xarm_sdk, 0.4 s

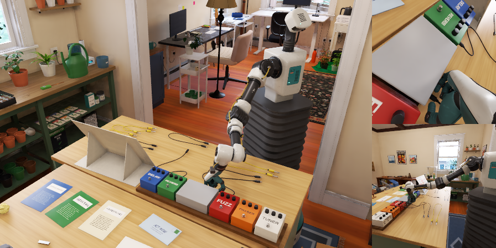R 369 -663 32, 34 24 -91, -74 -52 -42, 13, tips 18 27 107, 17 66 108, 7 43 72, -10 41 63, -21 39 58. Base. Camera 1379 -1299 1051, -80 37 -48, 42 91 0
arm.set_servo_cartesian([369.3, -663.2, 32.2, -155.4, -0.2, -55.0])
arm.set_gripper_position(115)
arm.move_thumb(17.8, 26.7, 106.9)
arm.move_index(17.4, 66.1, 107.6)
arm.move_middle(6.6, 43.3, 71.8)
arm.move_ring(-9.9, 41.1, 63.4)
arm.move_little(-21.0, 38.7, 57.6)
base.move(0.0, 0.0, 0.0)

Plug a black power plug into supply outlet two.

arm.set_servo_cartesian([360.6, -658.3, 50.8, -156.4, -0.6, -53.1])
arm.set_gripper_position(107)
arm.move_thumb(17.7, 27.7, 106.8)
arm.move_index(17.6, 65.6, 107.8)
arm.move_middle(5.8, 43.4, 73.5)
arm.move_ring(-9.9, 40.1, 65.7)
arm.move_little(-21.5, 39.3, 59.1)
base.move(0.1, 0.0, 0.0)
